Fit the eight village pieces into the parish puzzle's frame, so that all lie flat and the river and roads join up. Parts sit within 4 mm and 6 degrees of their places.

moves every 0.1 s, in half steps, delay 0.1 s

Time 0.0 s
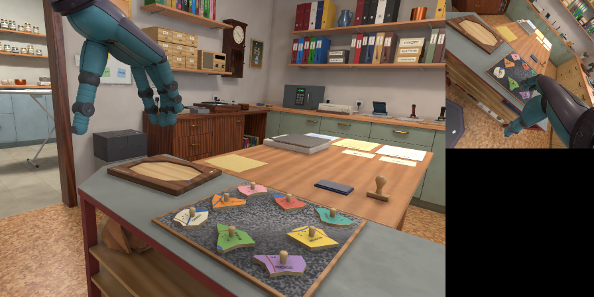C514 R466512338500600500556500583096t515488623i521606624m504606625r487607622l472604602e423378315

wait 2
Ri501500500r500489501l500498501
Ri502500500m501500500r500458494l502476507
Ri502500500m502500500r502437467l506446496
Rm502500500r503449447l507439468
Rr502477457l505462455
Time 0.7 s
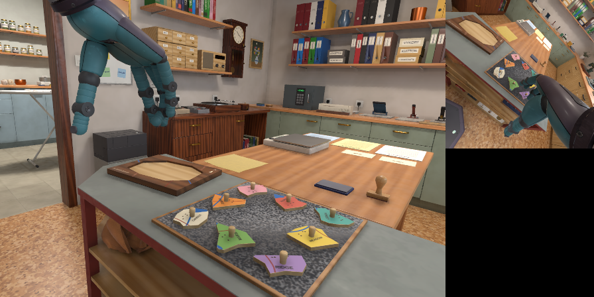C514 R466512338500600500556500583096t515488623i523605624m505606625r488562613l474577609e423378315

Rl501489465
Rr500500496l500500486
Rr500500498l500501494
R500504500r500500498
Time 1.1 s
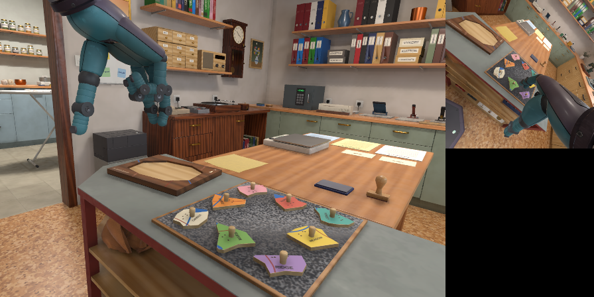C514 R466512338500600500556500583096t515488623i523606624m506606625r490539571l478538563e423378315

R500512500r500500498e500514500
R500528500r500500498e500528502
R498542502e498544502
R498556502r500500498e503554496
